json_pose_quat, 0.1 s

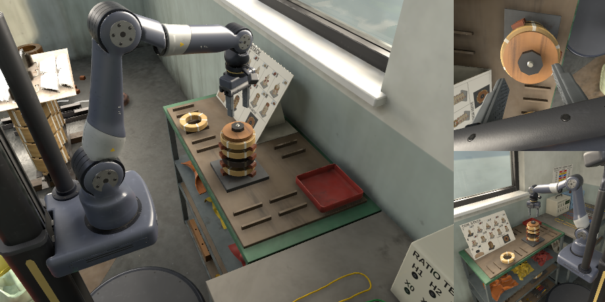R 502 85 282, 0 0 -100, -91 -40 0, 60. Base. Camera 119 -799 881, 28 73 -62, 92 -39 -4
{"arm": {"position": [0.502, 0.085, 0.282], "rotation": [0.000, 0.838, -0.546, 0.000], "gripper": 0.060}, "base": [0.000, 0.000, 0.000]}

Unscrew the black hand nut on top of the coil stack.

{"arm": {"position": [0.502, 0.085, 0.276], "rotation": [0.000, 0.837, -0.548, 0.000]}}
